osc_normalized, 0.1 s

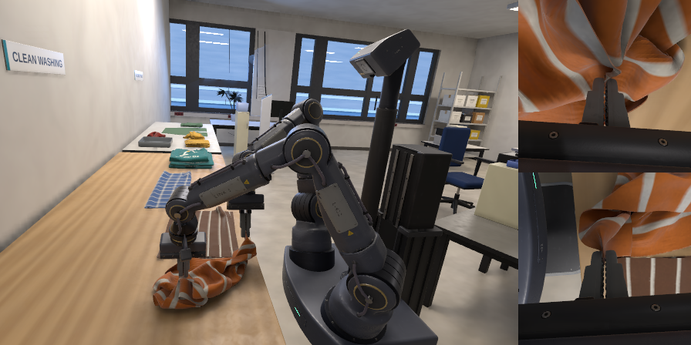R 313 -98 888, 0 37 -93, 100 1 1, 3. L 494 -2 830, 1 -21 -98, 100 1 1, 2. Base. Camera 461 694 1318, -21 -94 -28, -98 20 7

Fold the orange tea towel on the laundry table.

[0.021, 0.025, 0.048, -0.012, -0.010, 0.002, 1.00, -0.024, 0.049, 0.107, 0.007, -0.023, 0.000, 0.99, 0.000, 0.000, 0.000]
